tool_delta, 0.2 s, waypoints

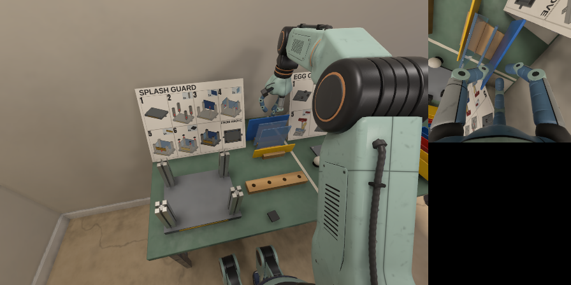R 236 405 546, 0 100 0, -20 0 98, 25, tips 0 -21 147, 17 10 146, -18 10 147. Base. Head -12 48. Camera 574, 0 74 67, 100 0 0

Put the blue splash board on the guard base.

R500500503500500500501t500500500i500500500m500500500 E501500
